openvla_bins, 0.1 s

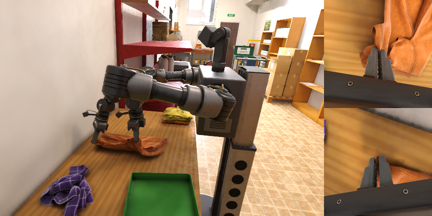R -372 180 1054, -35 93 11, -43 -27 86, 7. L -131 153 994, -3 90 43, 22 -41 88, 4. Base. Camera 1414, 4 -93 -36

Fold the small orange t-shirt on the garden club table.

128 128 131 128 135 128 18 129 127 138 131 117 124 14 128 128 128
